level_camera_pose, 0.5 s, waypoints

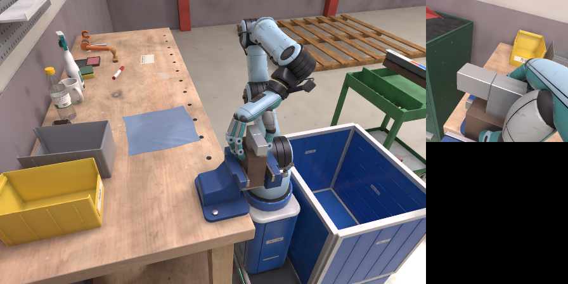R 97 484 550, -2 91 -42, -96 -13 -24, 44, tips 19 25 148, 25 87 149, 4 86 149, -15 85 144, -33 85 130. Camera 639, -1 63 78, 100 2 0
R524621388498591458404487476044t500500500i500500500m500500500r500500500l500500500

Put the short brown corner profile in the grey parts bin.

R524601388497591458403487480029t499526493i500484497m501492498r500498499l501498500
